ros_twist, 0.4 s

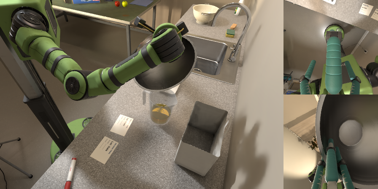R 537 -358 398, 40 86 -31, -2 -33 -94, 24. L 346 -57 450, 0 0 -100, 0 -100 0, 102. Camera 274 -881 673, 22 67 -71, 95 -31 0

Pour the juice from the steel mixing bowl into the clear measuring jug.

right_twist: {linear: {x: 0.001, y: 0.025, z: -0.005}, angular: {x: -0.09, y: 0.00, z: 0.00}}
right_gripper: {position: 0.000}
left_twist: {linear: {x: 0.000, y: 0.000, z: 0.000}, angular: {x: 0.00, y: 0.00, z: 0.00}}
left_gripper: {position: 0.102}
